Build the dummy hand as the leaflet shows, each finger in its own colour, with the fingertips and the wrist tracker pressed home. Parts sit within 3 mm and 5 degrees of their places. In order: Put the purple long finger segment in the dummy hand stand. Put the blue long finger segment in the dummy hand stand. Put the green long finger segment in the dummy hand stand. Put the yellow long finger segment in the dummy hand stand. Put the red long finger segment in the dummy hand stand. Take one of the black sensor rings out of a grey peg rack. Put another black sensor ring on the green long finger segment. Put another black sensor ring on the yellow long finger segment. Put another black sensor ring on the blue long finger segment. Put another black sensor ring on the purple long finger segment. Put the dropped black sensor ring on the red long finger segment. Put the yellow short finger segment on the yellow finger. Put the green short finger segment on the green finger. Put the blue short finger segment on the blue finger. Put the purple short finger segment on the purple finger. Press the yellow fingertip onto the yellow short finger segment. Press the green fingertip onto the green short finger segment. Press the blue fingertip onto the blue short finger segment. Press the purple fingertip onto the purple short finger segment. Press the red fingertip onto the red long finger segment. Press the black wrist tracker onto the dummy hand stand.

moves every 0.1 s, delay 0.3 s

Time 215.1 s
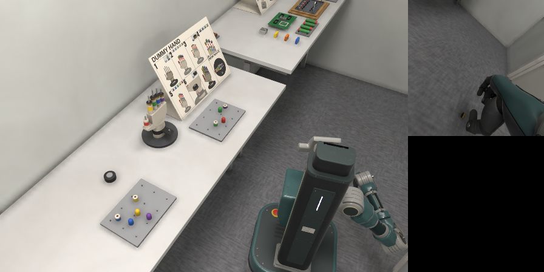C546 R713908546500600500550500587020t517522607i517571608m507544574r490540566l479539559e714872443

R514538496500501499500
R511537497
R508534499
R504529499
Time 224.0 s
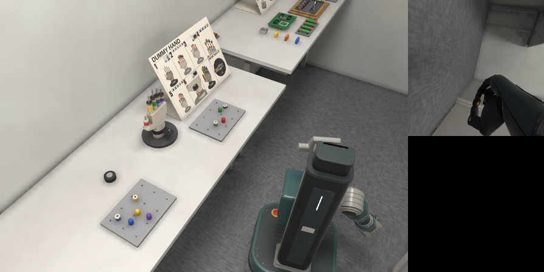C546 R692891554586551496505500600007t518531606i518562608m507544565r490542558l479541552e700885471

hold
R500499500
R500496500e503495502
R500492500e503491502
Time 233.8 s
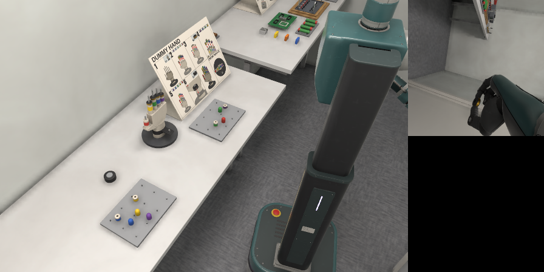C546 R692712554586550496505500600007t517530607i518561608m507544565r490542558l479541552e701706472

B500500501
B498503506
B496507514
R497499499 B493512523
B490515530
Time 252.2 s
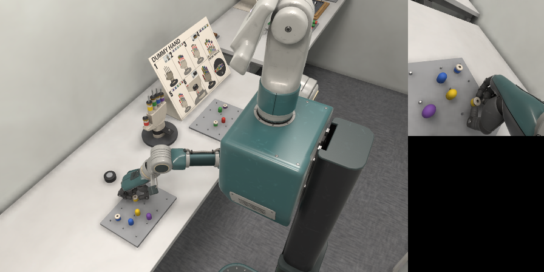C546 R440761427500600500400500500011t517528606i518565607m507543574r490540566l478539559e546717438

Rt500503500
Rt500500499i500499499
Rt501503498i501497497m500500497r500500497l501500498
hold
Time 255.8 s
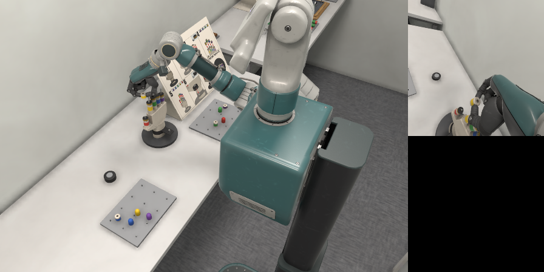C546 R447698490498600499400498500005t518532606i518560608m507545562r490542556l478542551e541692477

R502509506
R501508502
R500505499
R500505498
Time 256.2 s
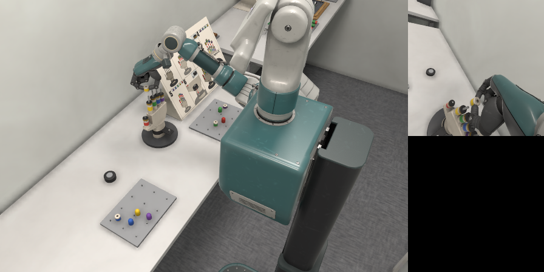C546 R449699501498600499400498500005t518532606i518560608m507545562r490542556l478542551e542690480

R501505498
R501505499
R501503499
hold
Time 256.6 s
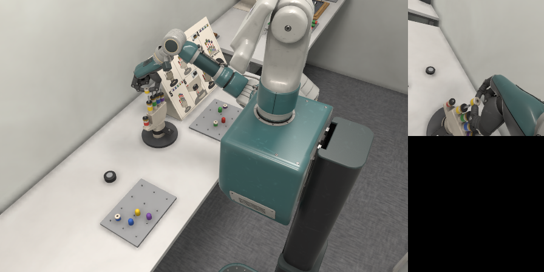C546 R449702501498600499400498500005t518532606i518560608m507545562r490542556l478542551e542691479

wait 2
R500500498
R501501498
R501502498
R501502499501500500500
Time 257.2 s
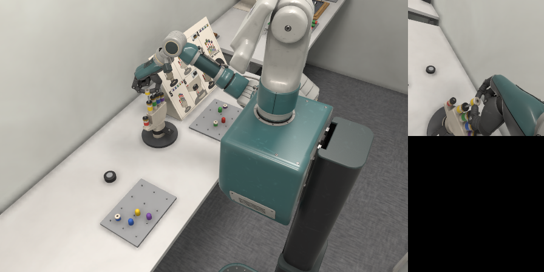C546 R449703501498600499400498500005t518532606i518560608m507545562r490542556l478542551e543691479

R501502499
R501502498
R501502499
R501501499
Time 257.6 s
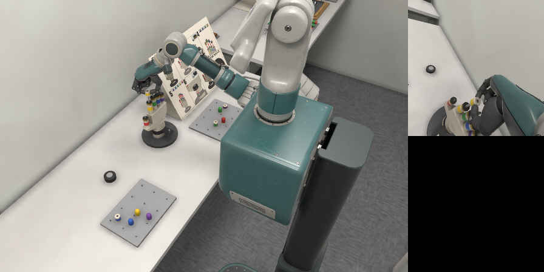C546 R449704501498600500400498500005t518532606i518560608m507545562r490542556l478542551e544691478

R501501499
R501501498
R501501498
R500501498
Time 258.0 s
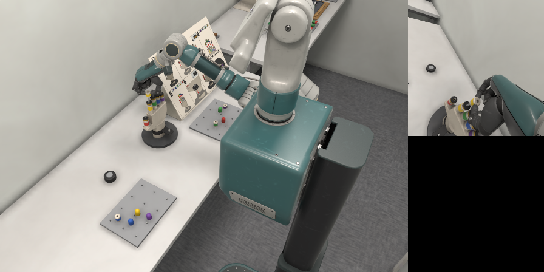C546 R449705501498600500400498500005t518532606i518560608m507545562r490542556l478542551e544692478

R500502498
R501503498
R501504499
R501504499
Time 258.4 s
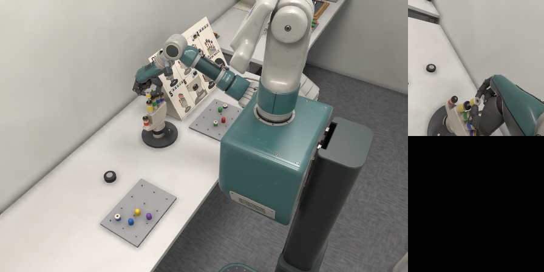C546 R449706501498600500400498500005t518532606i518560608m507545562r490542556l478542551e544692478

R501504498
R501503498
R501503498
R500503498
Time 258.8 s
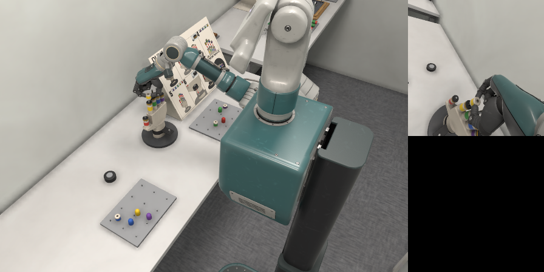C546 R449708501498600500400498500005t518532606i518560608m507545562r490542556l478542551e545693477

R500503498
R501503498
R501502498
hold
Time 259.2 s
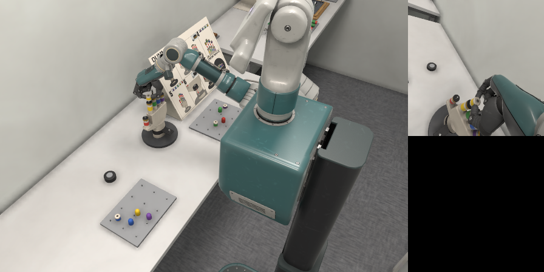C546 R449709501498600500400498500005t518532606i518560608m507545562r490542556l478542551e545693477

hold
hold
Rt500501500i500497499
Rt501500500i500499500
Rt500499500i500501500
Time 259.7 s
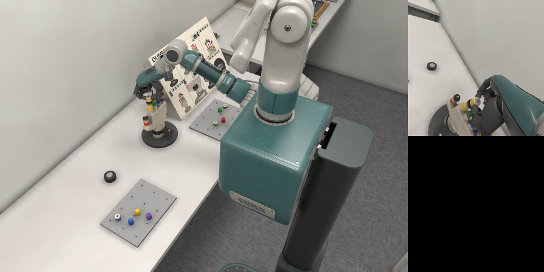C546 R449710501498600500400498500005t517532606i518560608m507545562r490542556l478542551e546694477

Rt500498500i500502500
Rt500497499i500502499
Rt500497500i500503500
Rt499493501i499507499m500499504r500500503l501498502
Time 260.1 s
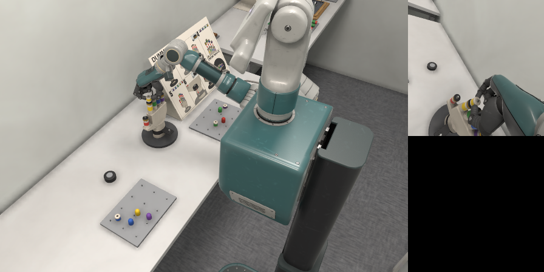C546 R450710501498600500400498500006t518532607i518562609m507545562r490542556l478542551e546694477

Rt499495501m500498507r500499504l500499503
Rt499497500m500499508r500497504l501498505
Rm500499507r500499505l500499504
Rm499500505
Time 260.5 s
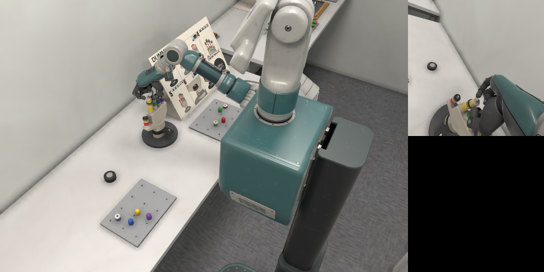C546 R450710501498600500400498500012t517528607i518565608m507545563r490542557l478542552e546694477

Rr500500504l500500502
Rr500500502l500500502
Rr500500502
hold
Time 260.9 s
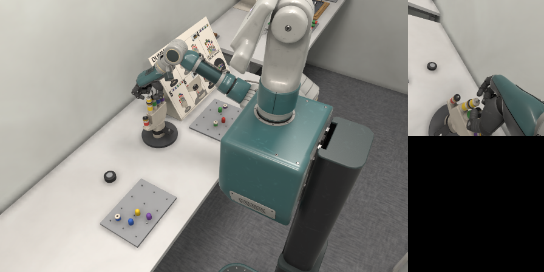C546 R450710501498600500400498500017t516525607i517569607m506543573r490541563l478540557e546694477

R500498498r500500501l501500501
R500494498
R500488499
R501482499m500500501
R504477498500501500500
R509472498500503500500
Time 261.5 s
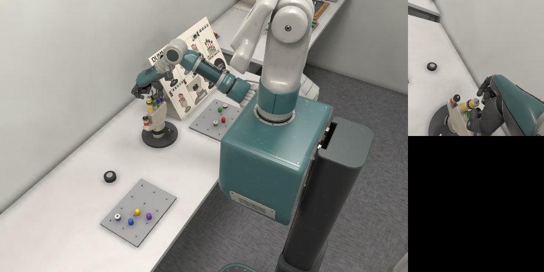C546 R450710501498600500400498500017t516525607i517570607m506543574r490540566l479539559e545693477

R519477496500507500500e509498503
R530489492500511499500
R538503492499514499500
R540511494499516499500
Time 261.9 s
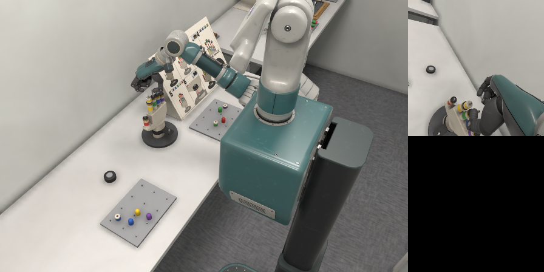C546 R450702501497600500400497501017t516525607i517570607m506543574r490540566l479540559e545691479

R537517499500515499500
R534521503500514499500
R531524507500513499500
R528526510500513499500
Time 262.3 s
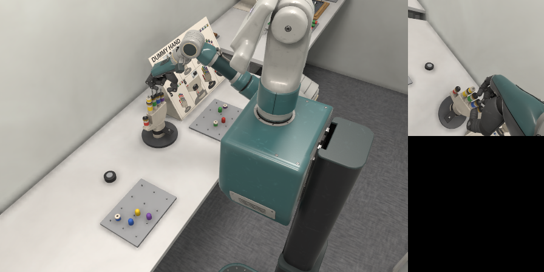C546 R466700499498600500402498521017t516525607i517570607m506543574r490540566l479540559e558694477

R527528512500512499500e523510480
R527528512500512499500
R527528511500512500500
R527527511501512500500
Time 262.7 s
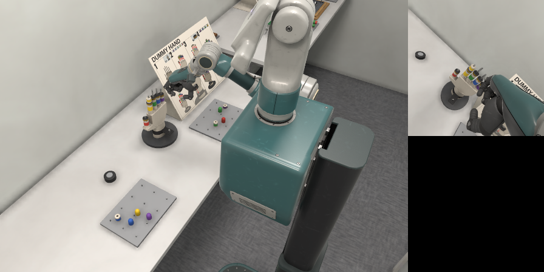C546 R478708501499600500408499538017t516525607i517570607m506543574r490540566l479540559e572697470

R527528511501512500500
R526527512501512500500
R526528512500512499500
R527529512500512499500
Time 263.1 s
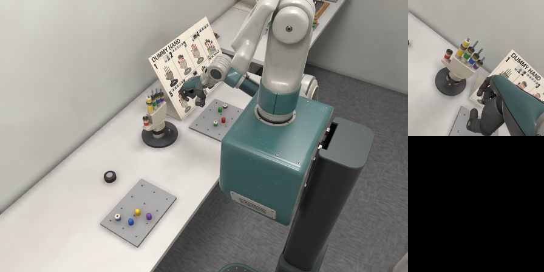C546 R491722507499600500417499556017t516525607i517570607m506543574r490540566l479540559e581701460

R527529512500512500500
R525529511500512500500
R522529510501511500500
R517532508501508500500
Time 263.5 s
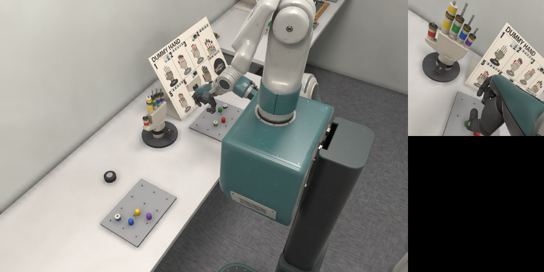C546 R502734513499600500429500570017t516525607i517570607m506543574r490540566l479540559e587704452

R512531504501506500500
R507526502
R503520500
R500515499
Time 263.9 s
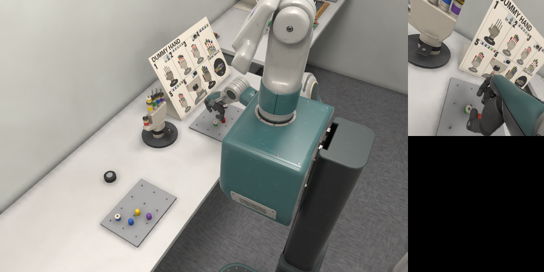C546 R511748518499600500440499580017t516525607i517570607m506543574r490540566l479540559e589707444

R499511499
R499508499
R499505499
hold
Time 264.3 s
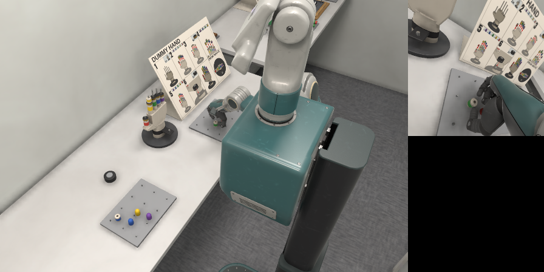C546 R513757519499600500442499582017t516525607i517570607m506543574r490540566l479540559e588708441

R500500499
hold
hold
Rt501505500i501495500
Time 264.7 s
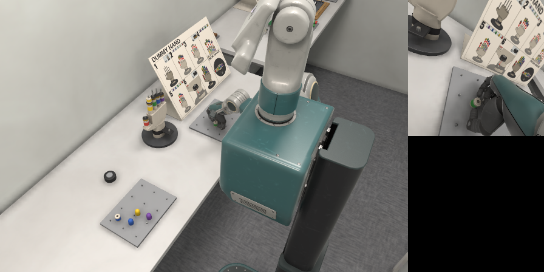C546 R513760519499600501442499582017t516525607i517570607m506543574r490540566l479540559e587709441

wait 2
Ri500495500
Rt500501500i500495500
Rt500501500i500495500
Rt500503500i501495500
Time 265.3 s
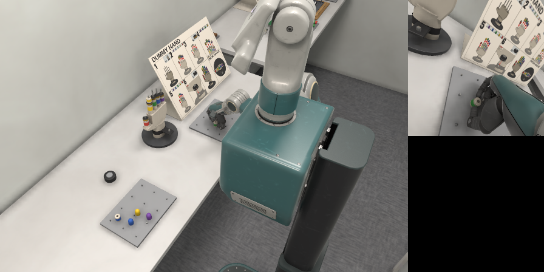C546 R513760519499600501442499582011t517529607i518566608m506543574r490540566l479540559e587709441

Rt500504500i501495500
Rt500500499i500499499
Rt500502498i500497498m500500498r500500499l500500499
Rt501504497i501496497m500500497r500500497l500500497
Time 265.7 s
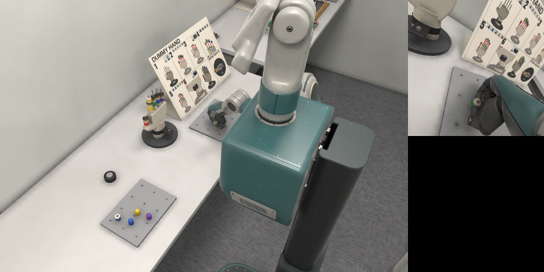C546 R513760519499600501442499582006t517531607i518560608m506543574r490540566l479540559e587709441

hold
R500499499t501504499i501495498m500500497r500500497
R500498499m500500497r500500497l501500498
R500495499m500500497l501501498
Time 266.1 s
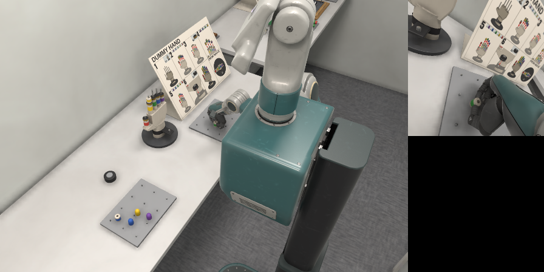C546 R513760519499600501442499582005t518532606i518560608m506543572r490540564l479540557e587709441

R500491499t500504498m500500497r500500497l500501498
R500486499m500500497r500500497l500500498
R500481499
R498475499m501500497r500501497l500500498
